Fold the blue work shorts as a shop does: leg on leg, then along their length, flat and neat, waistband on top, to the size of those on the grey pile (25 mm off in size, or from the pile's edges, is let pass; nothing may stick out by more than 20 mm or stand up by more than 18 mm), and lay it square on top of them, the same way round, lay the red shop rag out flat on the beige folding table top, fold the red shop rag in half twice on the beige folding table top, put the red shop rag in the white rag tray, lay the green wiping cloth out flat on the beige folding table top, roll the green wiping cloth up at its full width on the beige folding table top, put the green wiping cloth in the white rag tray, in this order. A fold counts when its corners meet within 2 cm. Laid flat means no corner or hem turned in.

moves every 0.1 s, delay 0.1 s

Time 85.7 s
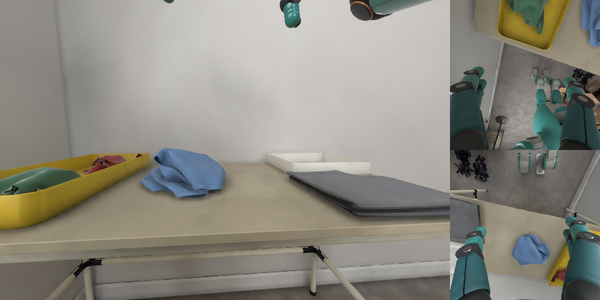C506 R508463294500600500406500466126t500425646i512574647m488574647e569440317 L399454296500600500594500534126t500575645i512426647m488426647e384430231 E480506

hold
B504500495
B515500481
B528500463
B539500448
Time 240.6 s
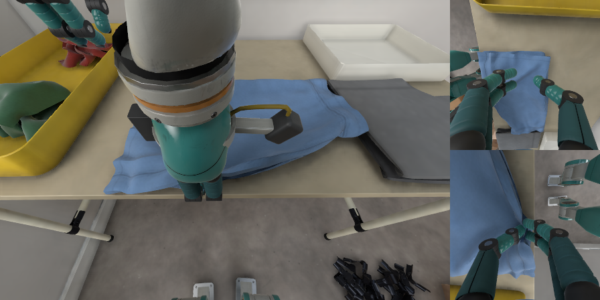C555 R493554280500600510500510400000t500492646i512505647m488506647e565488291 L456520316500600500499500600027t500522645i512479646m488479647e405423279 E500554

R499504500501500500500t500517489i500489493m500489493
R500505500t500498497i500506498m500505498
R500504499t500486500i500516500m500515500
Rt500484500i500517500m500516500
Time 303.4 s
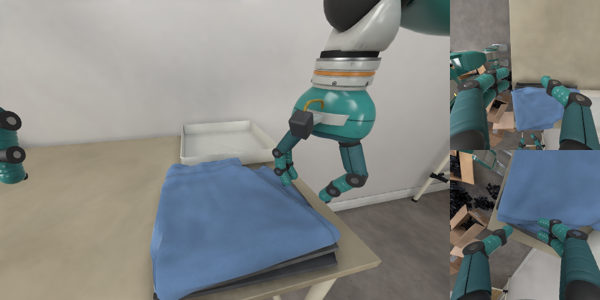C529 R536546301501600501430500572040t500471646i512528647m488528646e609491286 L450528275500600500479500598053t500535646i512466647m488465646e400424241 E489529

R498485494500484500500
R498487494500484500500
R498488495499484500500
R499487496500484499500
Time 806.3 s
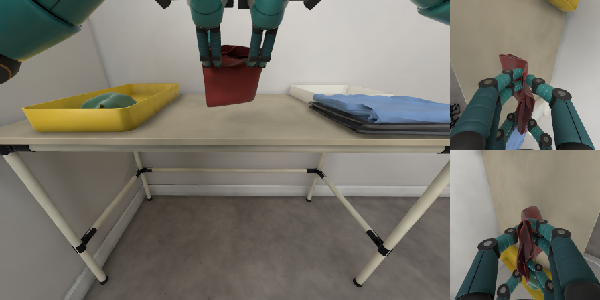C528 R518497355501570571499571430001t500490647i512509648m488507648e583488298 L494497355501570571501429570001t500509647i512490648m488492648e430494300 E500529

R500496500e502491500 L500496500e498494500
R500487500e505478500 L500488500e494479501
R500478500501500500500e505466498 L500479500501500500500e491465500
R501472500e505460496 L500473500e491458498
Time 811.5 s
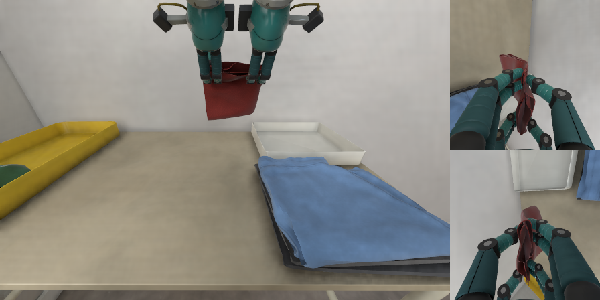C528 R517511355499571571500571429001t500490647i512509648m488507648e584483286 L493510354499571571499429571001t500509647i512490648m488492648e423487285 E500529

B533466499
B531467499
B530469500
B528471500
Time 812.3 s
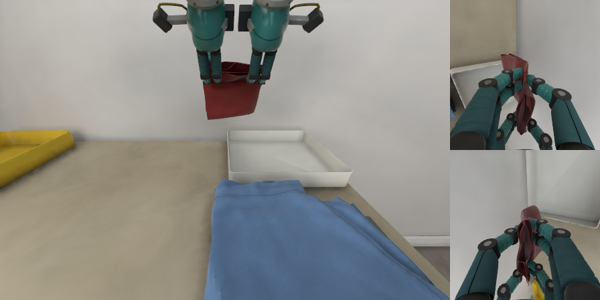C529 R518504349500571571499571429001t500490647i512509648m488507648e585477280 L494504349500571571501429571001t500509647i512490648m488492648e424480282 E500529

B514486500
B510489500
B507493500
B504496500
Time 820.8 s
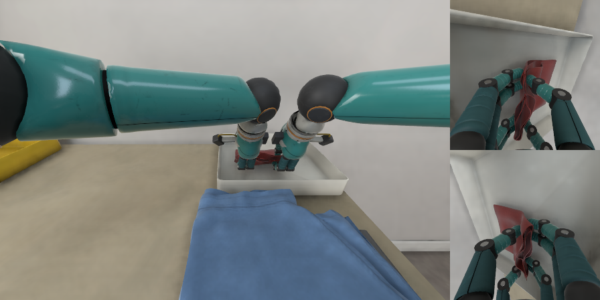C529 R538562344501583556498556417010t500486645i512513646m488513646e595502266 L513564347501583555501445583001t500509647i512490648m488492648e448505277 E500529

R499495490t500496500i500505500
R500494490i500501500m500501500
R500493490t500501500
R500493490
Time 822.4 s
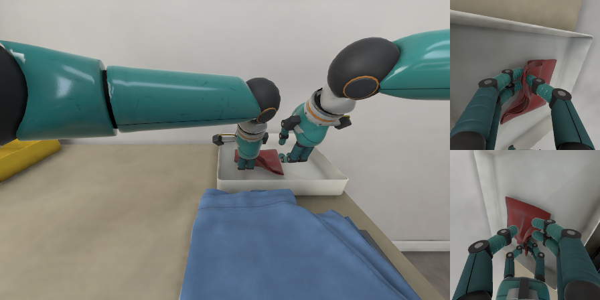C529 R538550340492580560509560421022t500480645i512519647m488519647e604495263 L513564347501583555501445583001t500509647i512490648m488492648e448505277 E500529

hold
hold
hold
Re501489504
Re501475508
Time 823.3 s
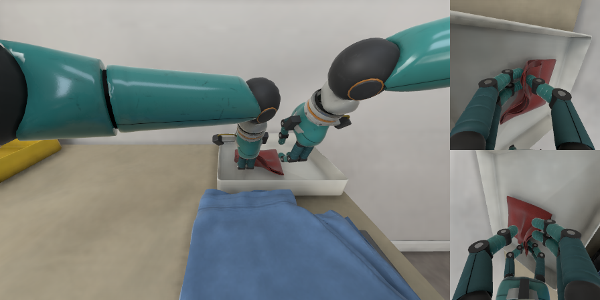C529 R538550340492579560510561421022t500480645i512519647m488519647e604483266 L513564347501583555501445583001t500509647i512490648m488492648e448505277 E500529

Re492471508
Re490471508
Re488471508
R500501499499500500500e486473508
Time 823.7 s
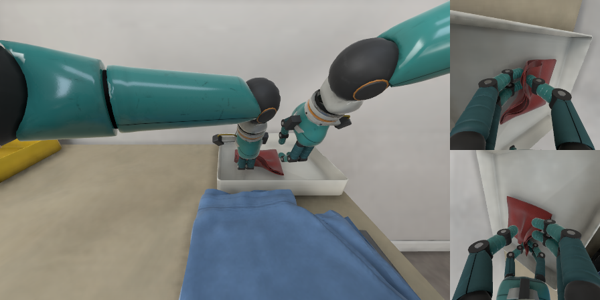C529 R538550340492579560510561421022t500480645i512519647m488519647e600471270 L513564347501583555501445583001t500509647i512490648m488492648e448505277 E500529

Re485473507
Re483473506
Re481475506
Re479476505
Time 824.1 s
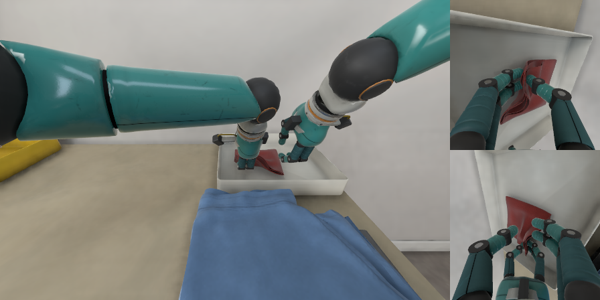C529 R538550340492580560509561421022t500480645i512519647m488519647e594459273 L513564347501583555501445583001t500509647i512490648m488492648e448505277 E500529

Re478477505
Re477478504
Re476480504
Re475481503
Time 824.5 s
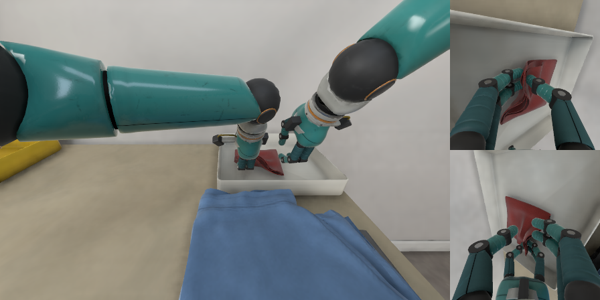C529 R538550340492580560510560421022t500480645i512519647m488519647e584449276 L513564347501583555501445583001t500509647i512490648m488492648e448505277 E500529

Re475484503
R500499502500499500500t500505500i500495500m500495500e478486502
R500498506500497500500e486492501
R500497510501495501500t500505500i500495500m500495500
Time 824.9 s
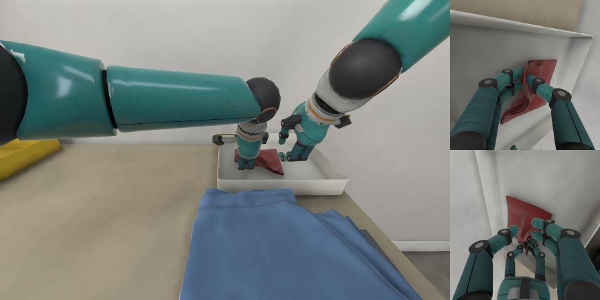C529 R538550340491580560511560421018t500482645i512517647m488517647e574441277 L513564347501583555501445583001t500509647i512490648m488492648e448505277 E500529

R499497515501493501500t500505500i500495500m500495500
R497499518501490501500t500501500i500499500m500499500
R494498519502489502500t500504499i500496499m500496499
R494498518502488502500t500501500i500499500m500499500
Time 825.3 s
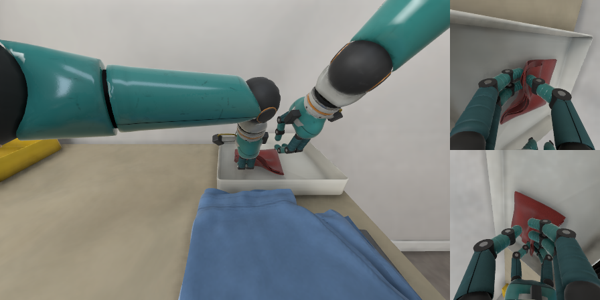C529 R537549347482578560519562424009t500486645i512513647m488513647e574442277 L513564347501583555501445583001t500509647i512490648m488492648e448505277 E500529

R494499517502488501500t500504499i500496499m500497499
R491501517502488501500t500500501i500500501m500500501
R487504516502489501500t500502499i500498499m500498499
R485506516502489500500t500500501i500500501m500500501
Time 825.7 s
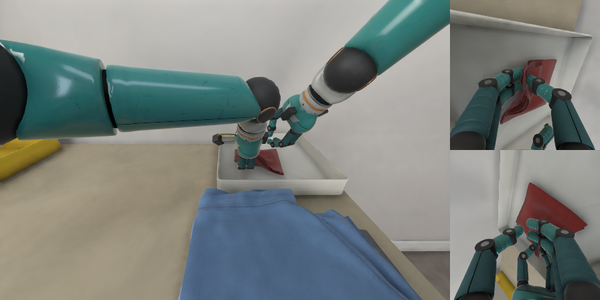C529 R533549355470576557531565430005t500489645i512511647m488511647e576447278 L513564347501583555501445583001t500509647i512490648m488492648e448505277 E500529

R483508515502488500500i500499500m500499500
R483509513502489500500
R483510511502490501500
R483510509501491501500
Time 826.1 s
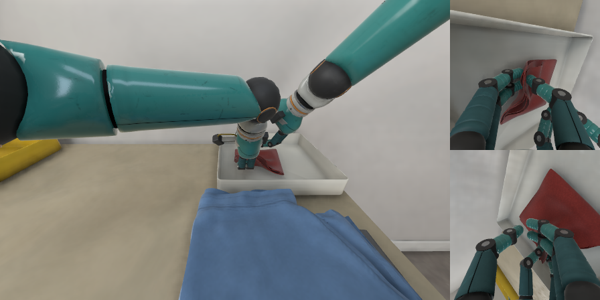C529 R526552361461575553543566438004t500489646i512510647m488510647e573456281 L513564347501583555501445583001t500509647i512490648m488492648e448505277 E500529

R484511507501495500500
R485512507
R486513506
R488512504
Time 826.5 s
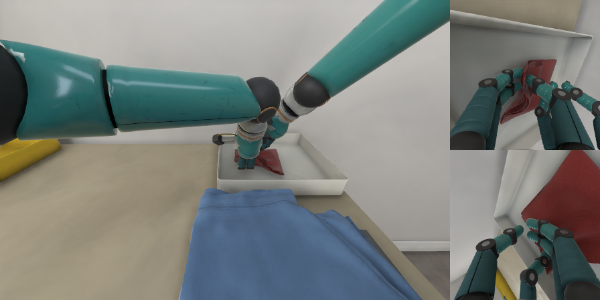C529 R519558365457574551546567442004t500489646i512510647m488510647e568464283 L513564347501583555501445583001t500509647i512490648m488492648e448505277 E500529

R491511502
R494508502
R497504501
R499502500
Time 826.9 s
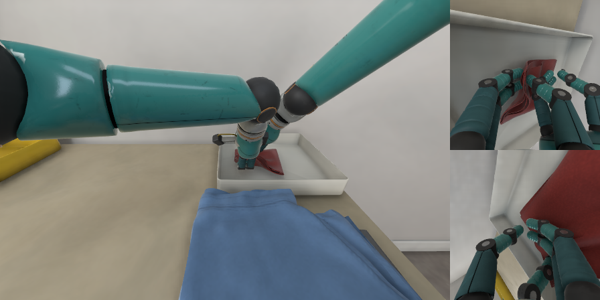C529 R515562366457574552546567442004t500489646i512510647m488510647e563470283 L513564347501583555501445583001t500509647i512490648m488492648e448505277 E500529

hold
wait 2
R500501500
R500502500
R500503501
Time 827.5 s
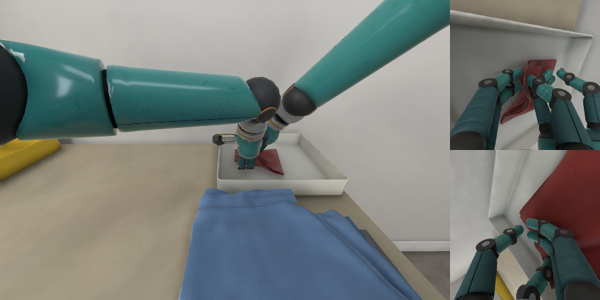C529 R515562366457574552546567442004t500489646i512510647m488510647e563470283 L513564347501583555501445583001t500509647i512490648m488492648e448505277 E500529

R500503501
R500503500
R500503500
R500503500
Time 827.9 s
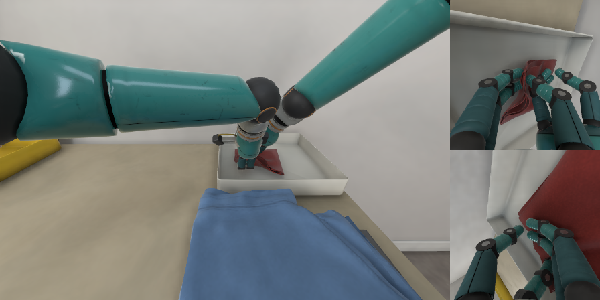C529 R515563366457574552546567442004t500489646i512510647m488510647e563472283 L513564347501583555501445583001t500509647i512490648m488492648e448505277 E500529

R500503500
R500503501
R500504500
R501504500
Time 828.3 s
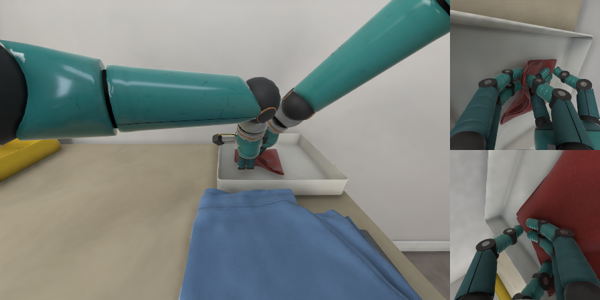C529 R515565366457574552546567442004t500489646i512510647m488510647e563473283 L513564347501583555501445583001t500509647i512490648m488492648e448505277 E500529

R501503501
R500503501
R500504500
R500500500
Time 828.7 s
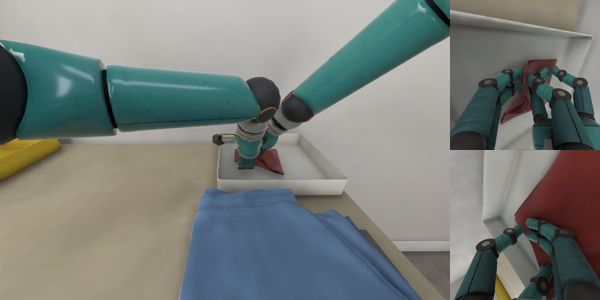C529 R515566366457574552546567442003t500489646i512510647m488509646e562475283 L513564347501583555501445583001t500509647i512490648m488492648e448505277 E500529

hold
Ri500501500m500502501
Rm500502501
hold
Rm500502501
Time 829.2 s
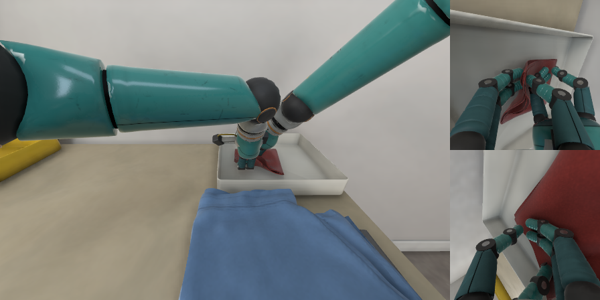C529 R515566366457574552546567442003t500489646i512509646m488509647e562474283 L513564347501583555501445583001t500509647i512490648m488492648e448505277 E500529

Rm500502501
hold
R500500501m500502501
R500500503
R500500504m500503501
R499501504
R499501504m500502500
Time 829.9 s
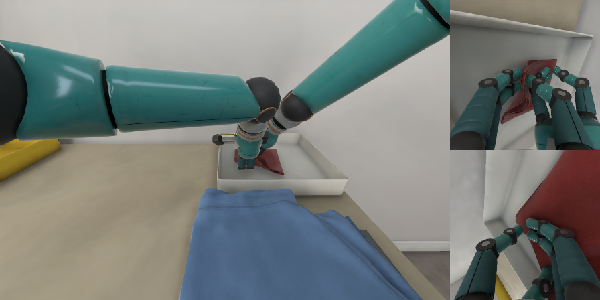C529 R515566368457574552546567442004t500489646i512510646m488510647e562475283 L513564347501583555501445583001t500509647i512490648m488492648e448505277 E500529

R499501505
R499501505
R499501505
R499501505
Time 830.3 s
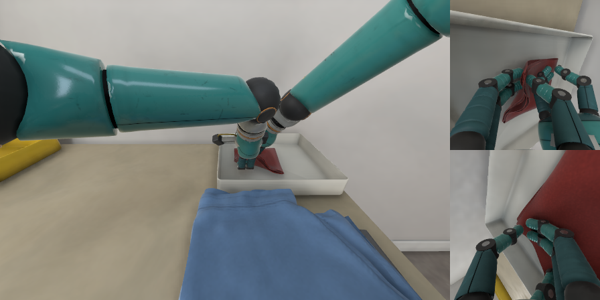C529 R515566369457574551546567442004t500489646i512510646m488510646e560476283 L513564348501583555501445583001t500509647i512490648m488492648e448505277 E500529

R499501504
R499501504
R499501504
Rm500502501
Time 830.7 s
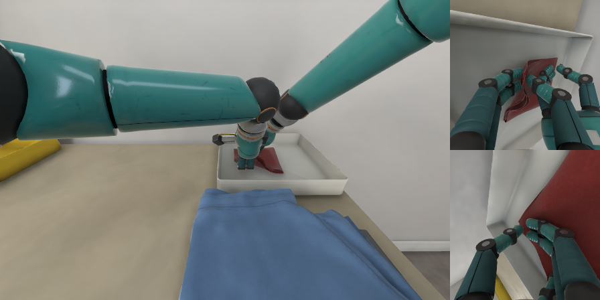C529 R515566371457574551546567442004t500489646i512510646m488510646e558478283 L513564348501583555501445583001t500509647i512490648m488492648e448505277 E500529

R500501502
hold
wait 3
R499501501
R499501503i500500501
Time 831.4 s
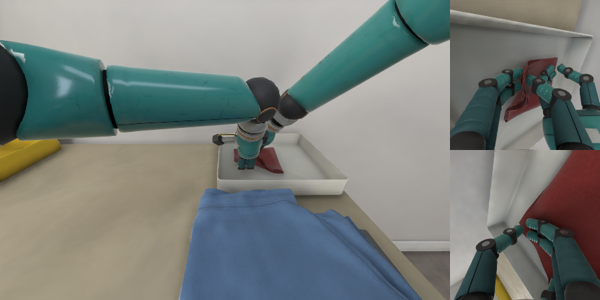C529 R515566372457574551546567442004t500489646i512510646m488510646e558479283 L513564347501583555501445583001t500509647i512490648m488492648e448505277 E500529

R499500503
R499500503
Rm500502501
Rm500501501
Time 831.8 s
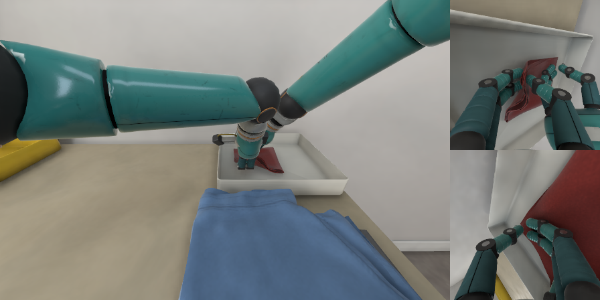C529 R514566373457574552546567442004t500489646i512510647m488510647e557480283 L513564347501583555501445583001t500509647i512490648m488492648e448505277 E500529

Ri500500499
hold
Lt500486493
L500499499t500492495i500507496m500506496
L500497497t500502498i500498498m500496498
L500497494t500510499i500492499m500490499
L499498492t500511499i500490499m500489499
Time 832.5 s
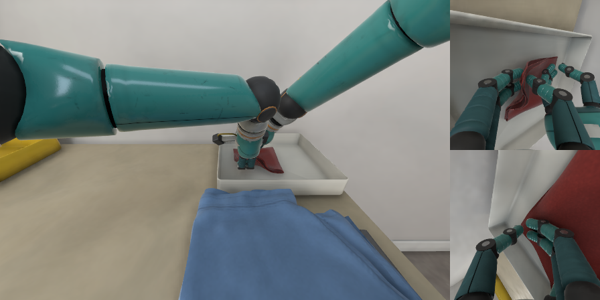C529 R514566373457574552546567442004t500489646i512510646m488510647e557480283 L513563347501583555501445583003t500510646i512490648m488491647e448505277 E500529

L500498490m500491500
L500498490t500504500i500496500
L500497490m500498500
L500496491
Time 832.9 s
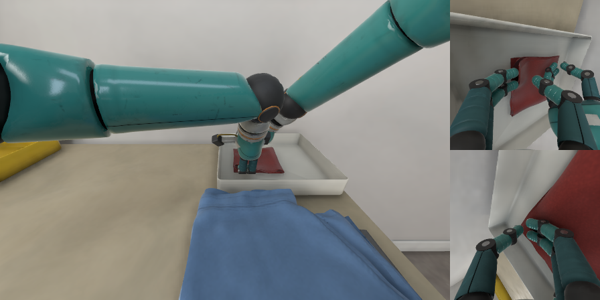C529 R514566373457574552546567442004t500489646i512510646m488510647e557480283 L513562343502583555501445583023t500521645i512481647m488481646e445506277 E500529

L500495492
Rm500501500 L500494492
L500493492
L500492492
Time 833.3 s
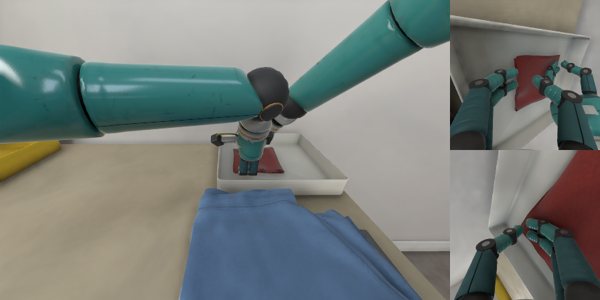C529 R514566373457574552546567442004t500489646i512510646m488510647e557480283 L513560339501583555501445583023t500521645i512481647m488481646e443506277 E500529

L500492493
L500491494
L500491495
L501492495
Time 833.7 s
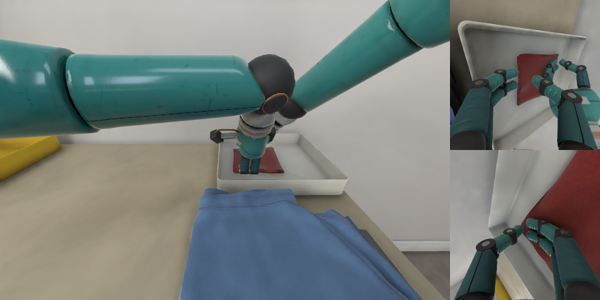C529 R514566373457574552546567442003t500489646i512510646m488510647e557480283 L513556336501583555501445583023t500521645i512481647m488481646e441505278 E500529

L501492495
Rm500502500 L500491496
L499491497
Rm500502501 L499492497
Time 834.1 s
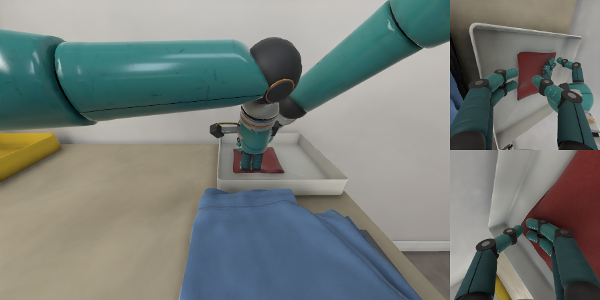C529 R514566373457574552546567442003t500489646i512510646m488510646e557480283 L513552333501583555501445583023t500521645i512481647m488481646e440504279 E500529

L500493497
L501495498
L501497500
hold
